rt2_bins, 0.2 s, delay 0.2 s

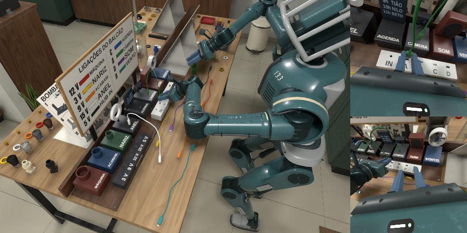R 510 -164 211, 72 33 -61, 42 -91 0, 27. L 599 10 91, 79 0 -61, 0 -100 0, 16. Base. Camera 247 817 886, 22 -64 -73, -94 -33 0

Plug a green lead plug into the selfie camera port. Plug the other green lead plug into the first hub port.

0 128 128 128 128 128 128 193 128 128 126 128 128 128 255 128 128 128
